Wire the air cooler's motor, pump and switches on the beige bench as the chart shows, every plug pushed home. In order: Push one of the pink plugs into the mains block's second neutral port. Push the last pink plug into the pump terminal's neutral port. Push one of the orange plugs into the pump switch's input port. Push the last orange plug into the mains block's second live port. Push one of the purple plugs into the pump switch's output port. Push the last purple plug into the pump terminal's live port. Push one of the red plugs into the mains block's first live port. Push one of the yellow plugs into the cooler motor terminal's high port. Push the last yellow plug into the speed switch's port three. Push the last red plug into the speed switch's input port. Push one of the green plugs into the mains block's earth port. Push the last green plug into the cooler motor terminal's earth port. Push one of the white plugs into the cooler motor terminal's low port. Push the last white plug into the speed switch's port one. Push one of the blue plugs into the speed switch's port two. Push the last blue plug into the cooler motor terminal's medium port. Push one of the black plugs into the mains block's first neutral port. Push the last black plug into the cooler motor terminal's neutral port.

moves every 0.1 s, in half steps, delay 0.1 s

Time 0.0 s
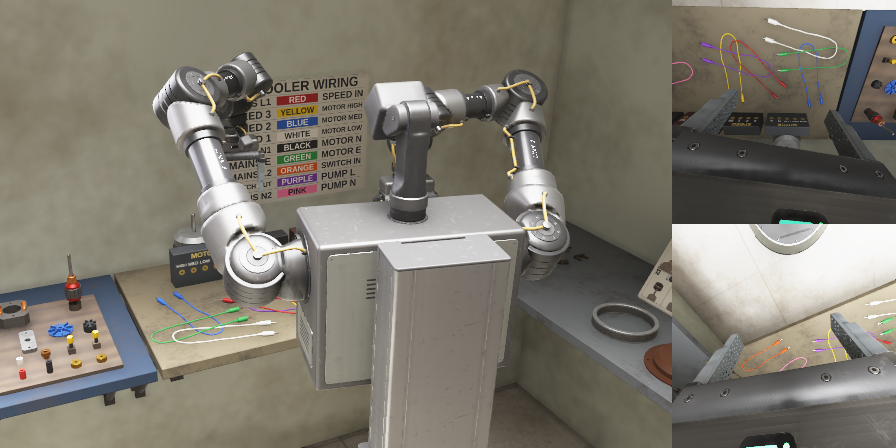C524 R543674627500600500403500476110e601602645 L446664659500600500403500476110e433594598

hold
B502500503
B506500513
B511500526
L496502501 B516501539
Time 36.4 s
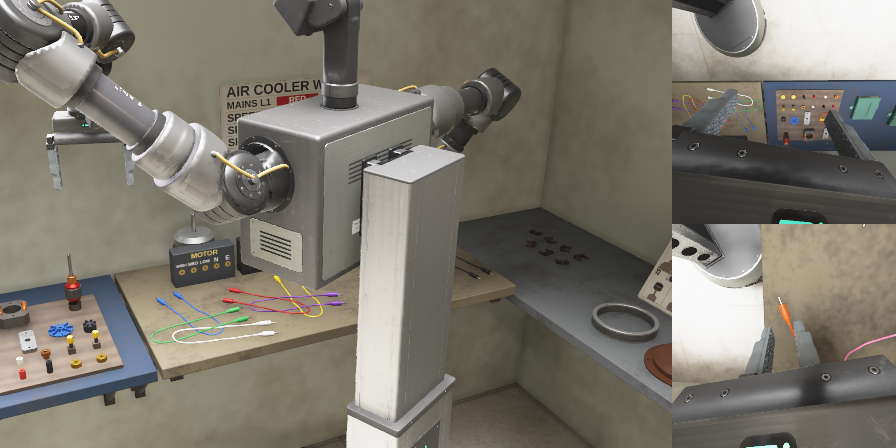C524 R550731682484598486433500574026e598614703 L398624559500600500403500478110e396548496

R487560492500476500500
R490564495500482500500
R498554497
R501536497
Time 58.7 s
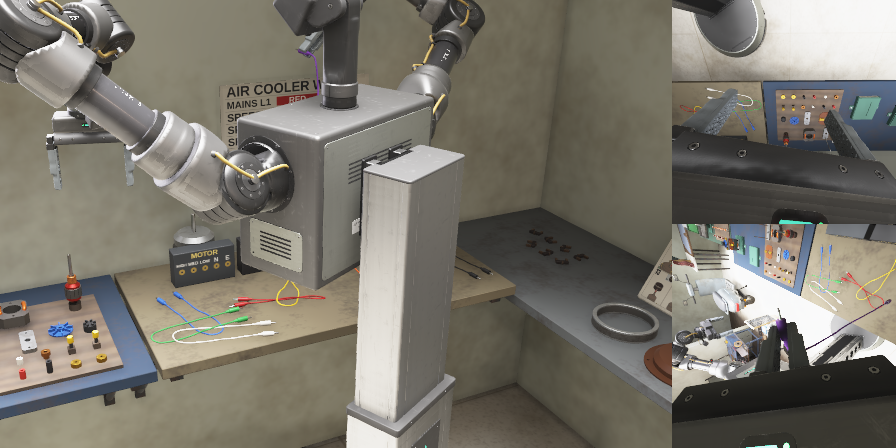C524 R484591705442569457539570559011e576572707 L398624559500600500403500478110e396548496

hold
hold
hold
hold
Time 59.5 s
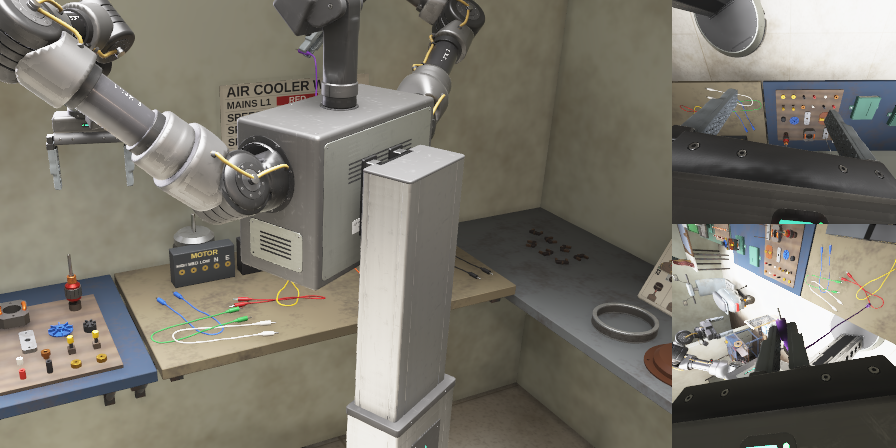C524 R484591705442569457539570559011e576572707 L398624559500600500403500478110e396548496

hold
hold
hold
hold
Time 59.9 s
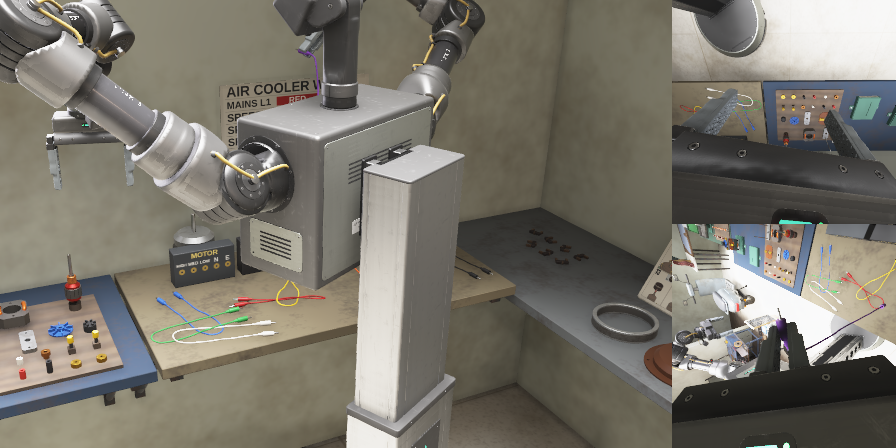C524 R484591705442569457539570559011e576572707 L398624559500600500403500478110e396548496

hold
hold
hold
hold
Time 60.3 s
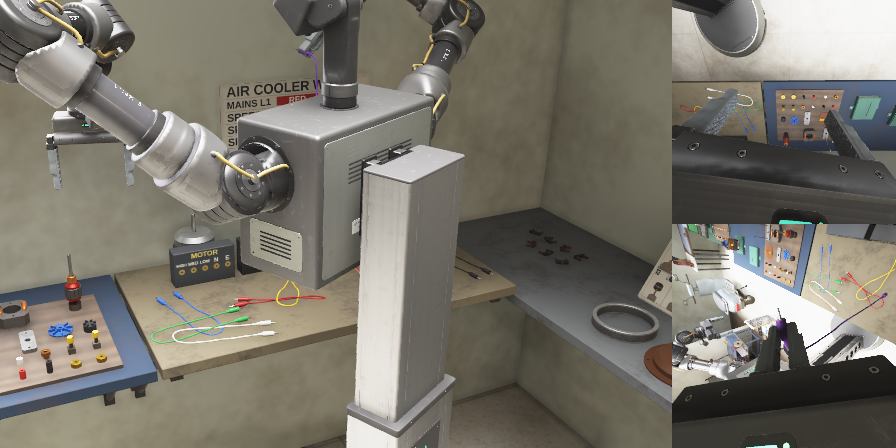C524 R484591705442569457539570559011e576572707 L398624559500600500403500478110e396548496

hold
hold
hold
hold
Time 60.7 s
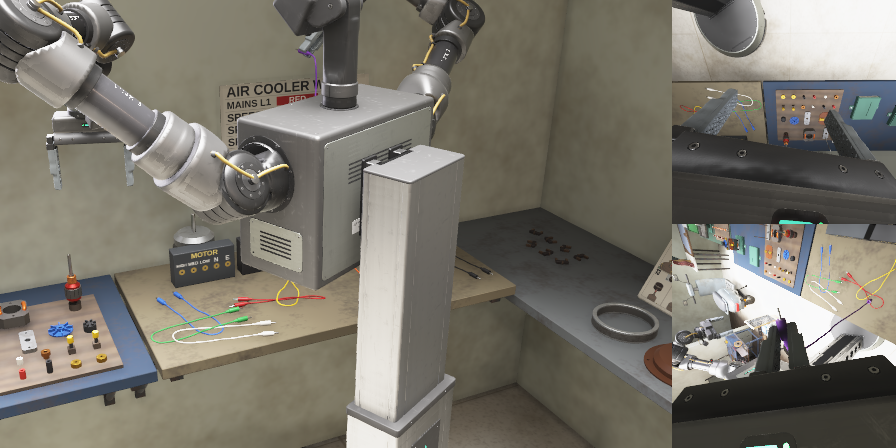C524 R484591705442569457539570559011e576572707 L398624559500600500403500478110e396548496

hold
hold
hold
hold
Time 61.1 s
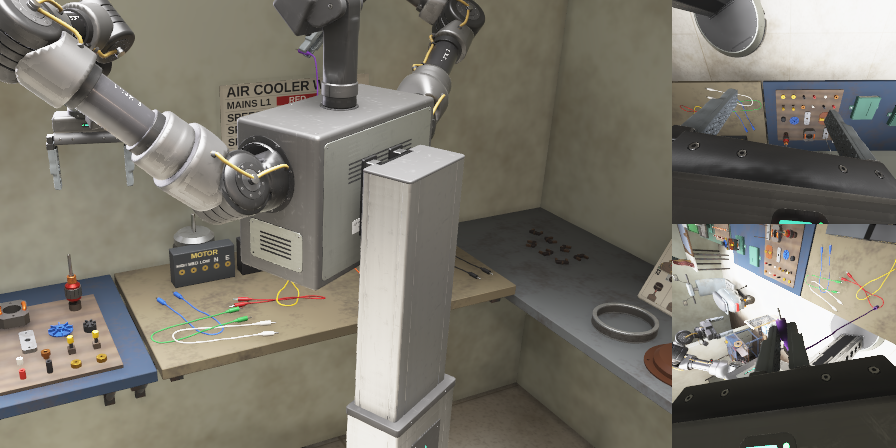C524 R484591705442569457539570559011e576572707 L398624559500600500403500478110e396548496

hold
hold
hold
hold
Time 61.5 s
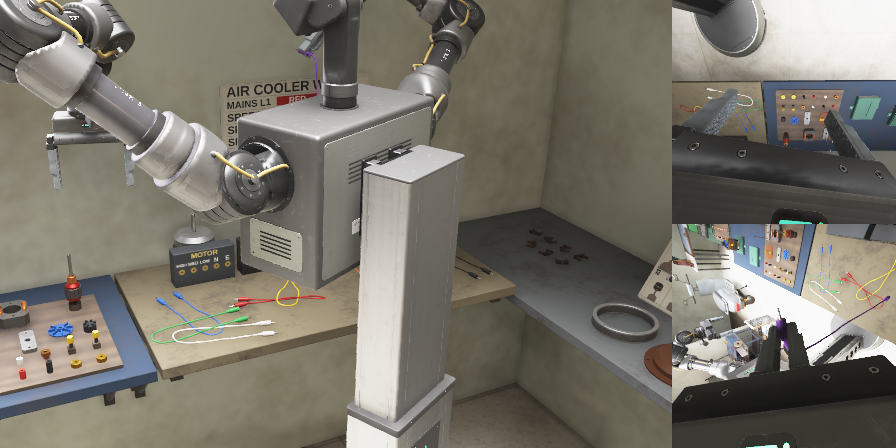C524 R484591705442569457539570559011e576572707 L398624559500600500403500478110e396548496

hold
hold
hold
hold
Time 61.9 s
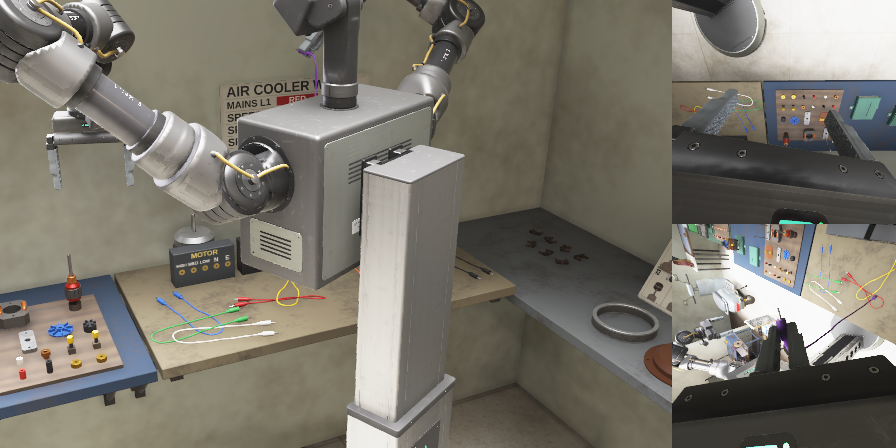C524 R484591705442569457539570559011e576572707 L398624559500600500403500478110e396548496

hold
hold
hold
hold
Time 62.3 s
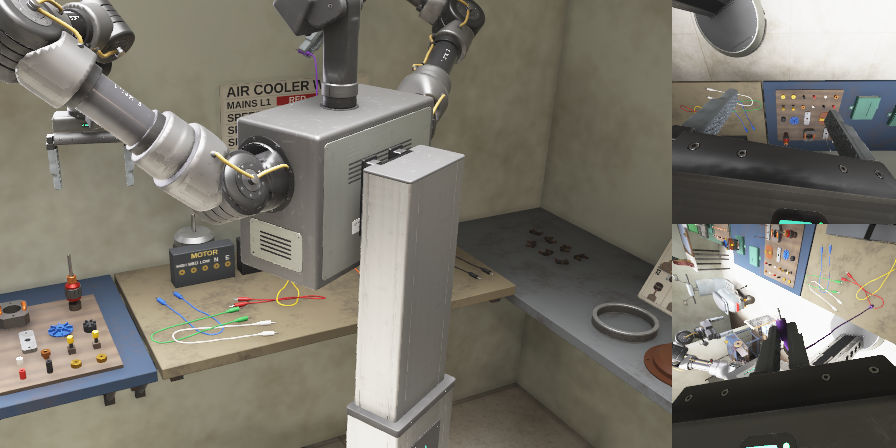C524 R484591705442569457539570559011e576572707 L398624559500600500403500478110e396548496

hold
hold
hold
hold
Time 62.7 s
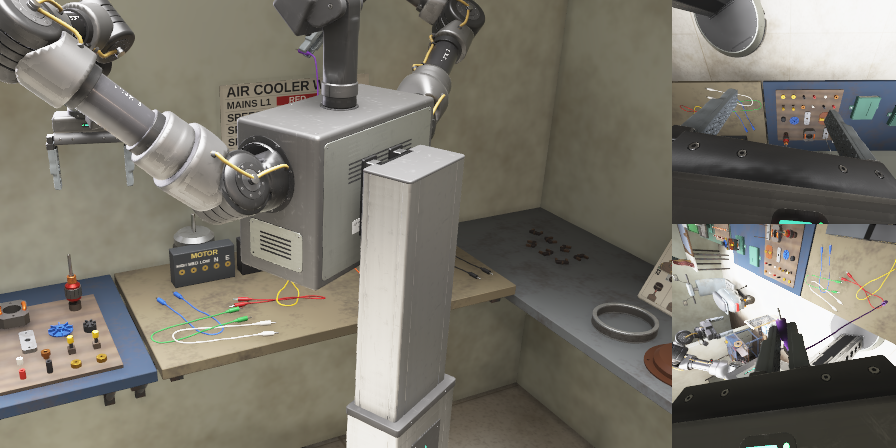C524 R484591705442569457539570559011e576572707 L398624559500600500403500478110e396548496

hold
hold
hold
hold
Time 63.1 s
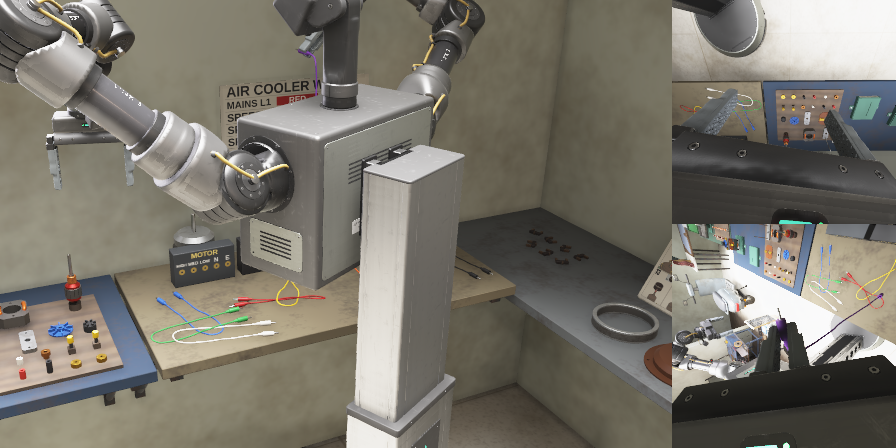C524 R484591705442569457539570559011e576572707 L398624559500600500403500478110e396548496

hold
hold
hold
hold
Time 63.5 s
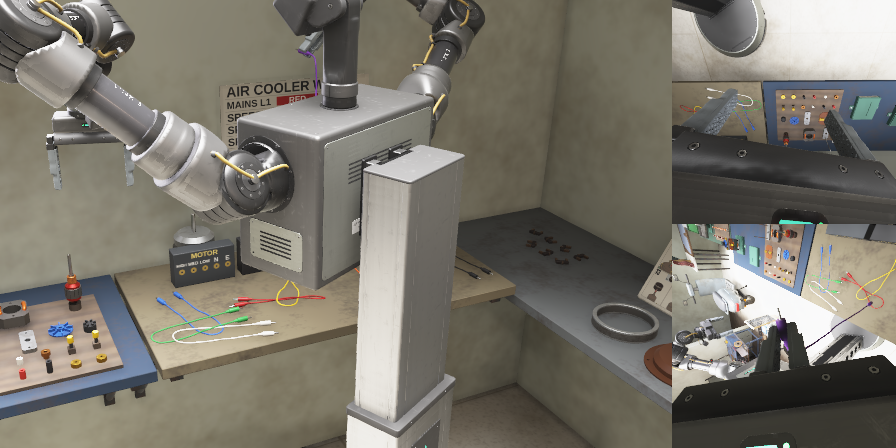C524 R484591705442569457539570559011e576572707 L398624559500600500403500478110e396548496

hold
hold
hold
hold
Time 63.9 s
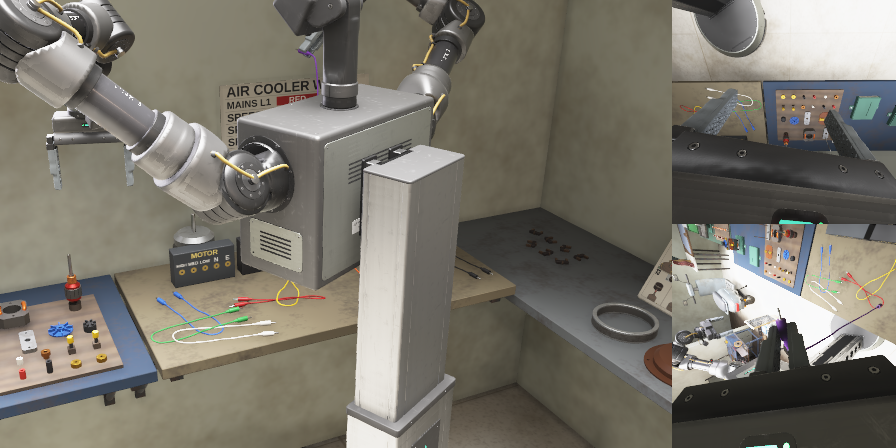C524 R484591705442569457539570559011e576572707 L398624559500600500403500478110e396548496

hold
hold
hold
R501506502
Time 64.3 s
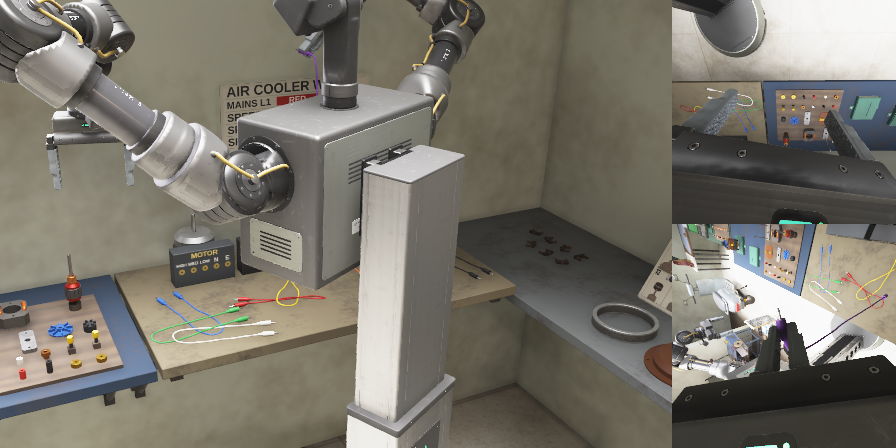C524 R484591705442569457539570559011e576572707 L398624559500600500403500478110e396548496

R506516506
R517538515
R528558525
R535578535
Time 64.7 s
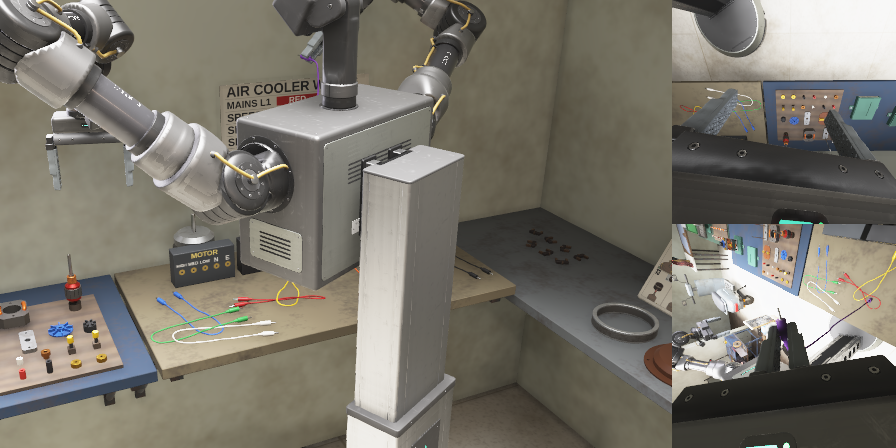C524 R487598708442569457539571559011e578577708 L398624559500600500403500478110e396548496

R536592537
R528598529
R521596517
R510594508
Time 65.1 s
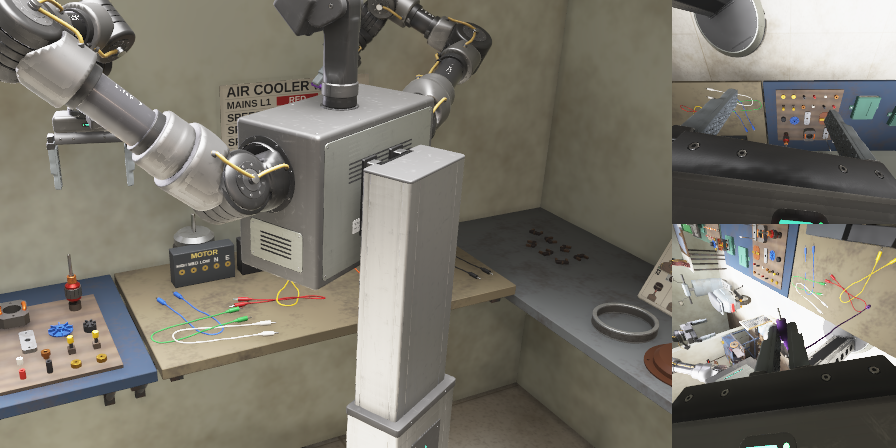C524 R493618715442569456539571559011e583590710 L398624559500600500403500478110e396548496

R506594501
R501588502500500500500
R501586502
R507574503502502499500
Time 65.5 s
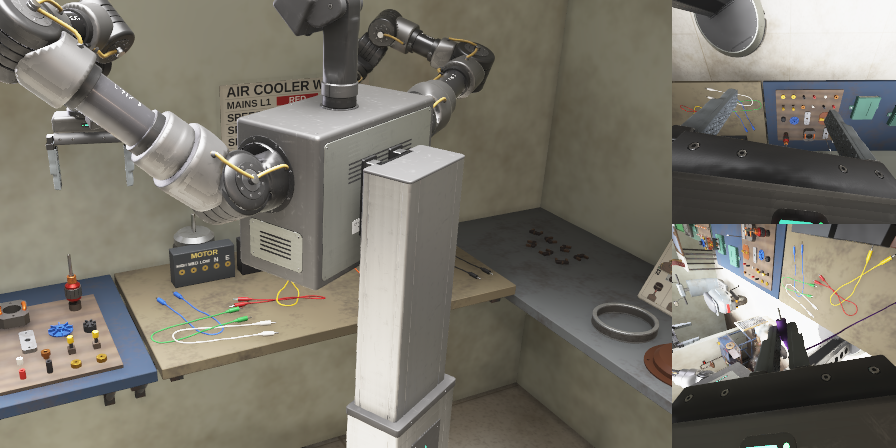C524 R493637715442569456539571559011e586599710 L398624559500600500403500478110e396548496

R514564507507506496500
R532568520515512493500
R550582529520518490500
R566598539525522486500e547562470
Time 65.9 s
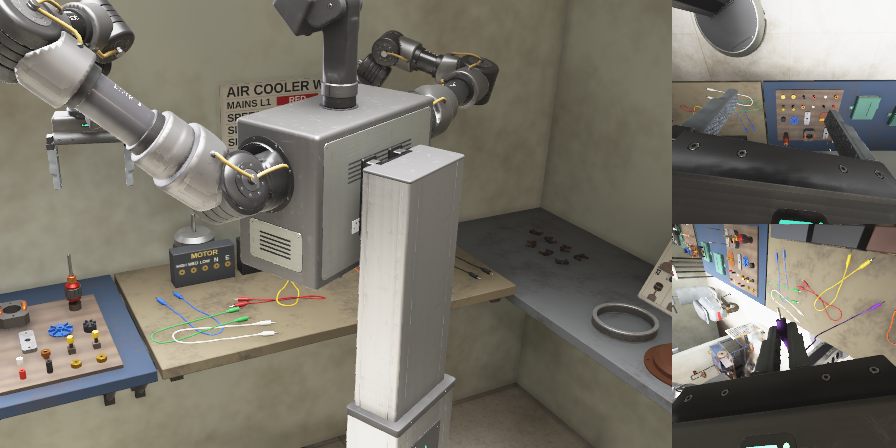C524 R499652719442574467547564561011e591609707 L397624559500600500402500478110e396548496

R572610544528524484500e549552466
R571620547527524483500e545538463
R568624549529526482500e539536465
R567624547527526480500
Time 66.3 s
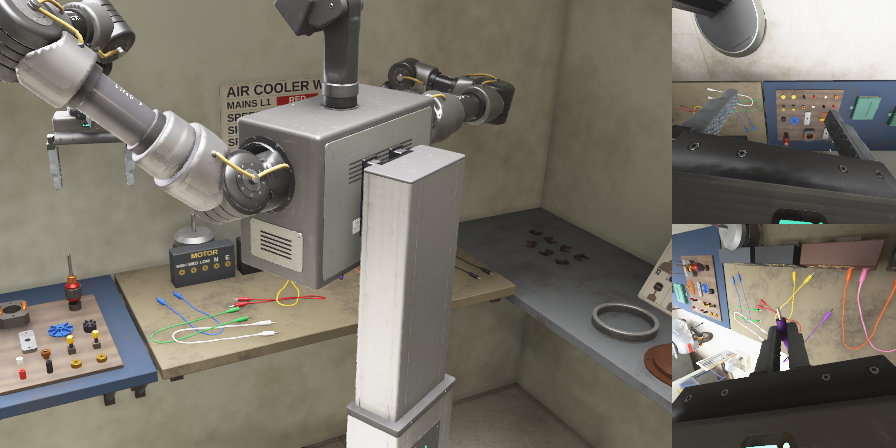C524 R514676729448585492564545562011e601618700 L398624559500600500403500478110e396548496

R568626542527524480500
R569632541526524478500e518500484
R568632542526524478500e501480502
R566634543524524478500e481472522
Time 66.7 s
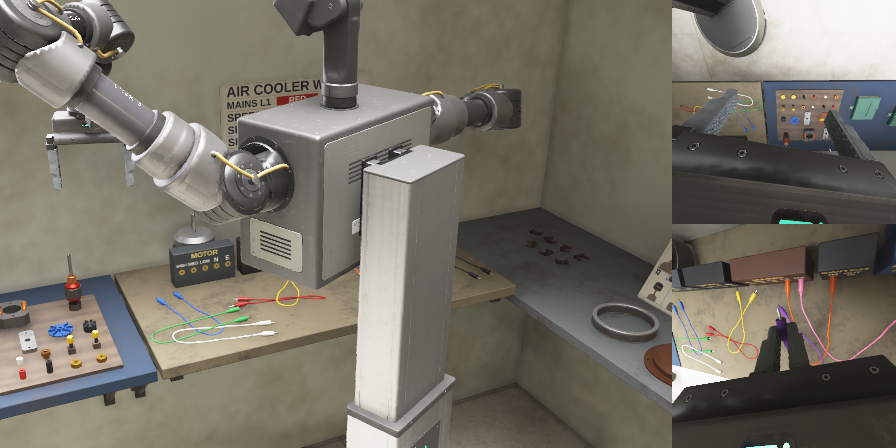C524 R528703738462591515579523557011e604618697 L398624559500600500403500478110e396548496

R561632539524522478500
R553622535522520479500
R543604527520516483500
R527568516512510490500
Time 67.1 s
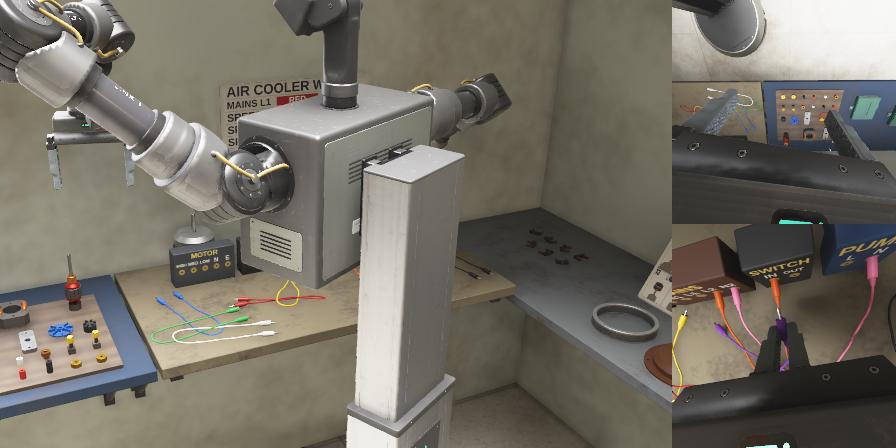C524 R539728745479592533588503547011e592616707 L398624559500600500403500478110e396548496

R514538507506506494500e470510517
R505514504
hold
hold
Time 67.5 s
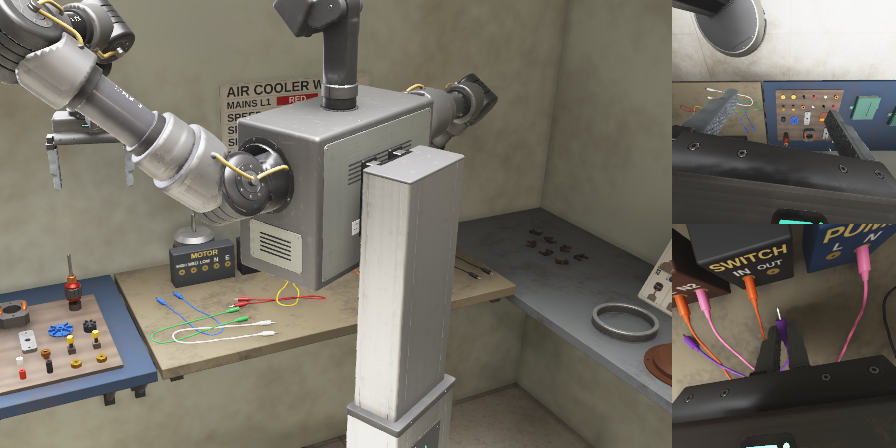C524 R541733746482591536590500544011e588618709 L398624559500600500402500478110e396548496

hold
hold
hold
hold
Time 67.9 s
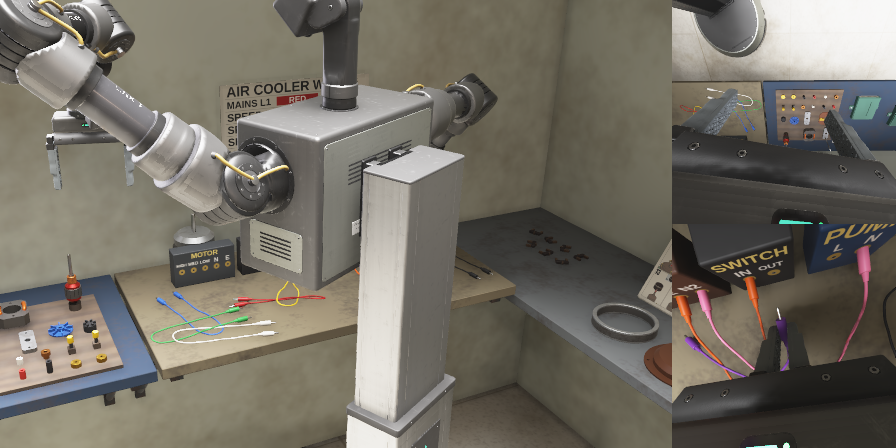C524 R541733746482591536590500544011e588618709 L398624559500600500402500478110e396548496

hold
hold
R502502503492500495500
R503506508482500490500
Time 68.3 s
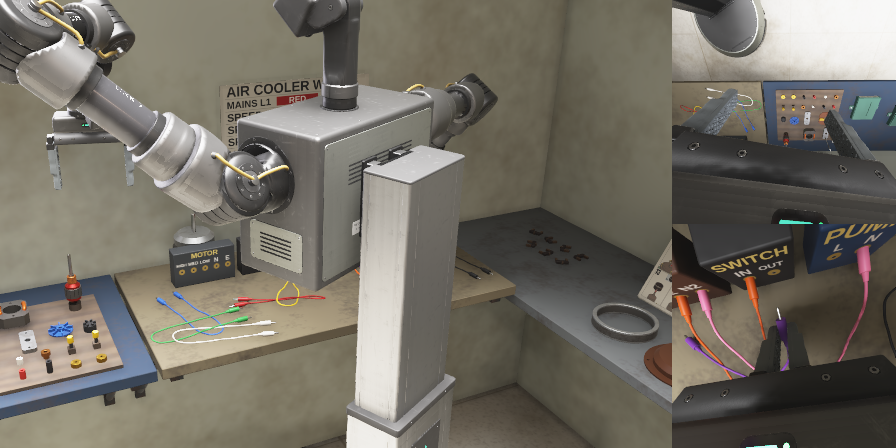C524 R541734747483592535590500545011e588618709 L398624559500600500402500478110e396548496

R496510517471500485500e456508521
R491514523466500484500e440520529
R489516524466500484500e430528531
R486512526474500486500
